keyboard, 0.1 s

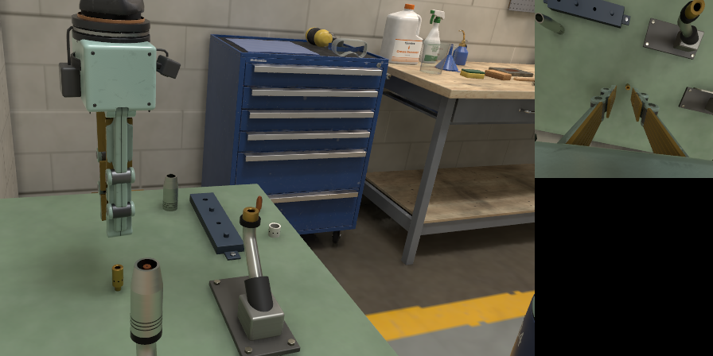R -179 336 618, 0 100 1, 44 1 -90, 38. Camera 461, 4 39 92, 99 -11 0

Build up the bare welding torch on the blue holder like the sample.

> d1 f8 s2 q3
